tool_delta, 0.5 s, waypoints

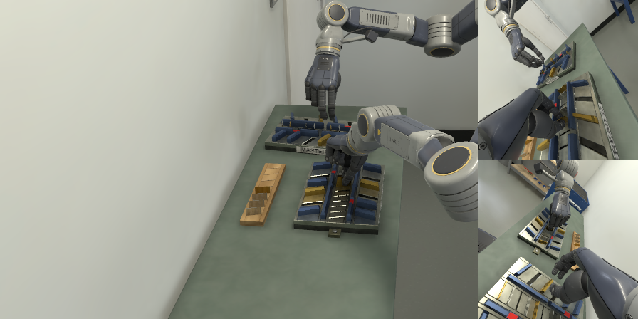R 173 656 1517, 0 100 0, -33 0 -94, 16, tips 15 31 125, 24 62 125, 6 62 125, -10 40 66, -22 39 60. L 178 717 1289, -22 97 10, 13 14 -98, 0, tips 15 -41 124, 17 -53 126, 7 -45 63, -11 -42 56, -22 -41 51. Base. Camera 759, -4 45 89, 100 8 0

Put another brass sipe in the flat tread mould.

R500500500500500500501t500500500i500500500m500500500l500500500 L499501506499509499500t503490497i502511496m500500500r500500500l501500501 B500500500
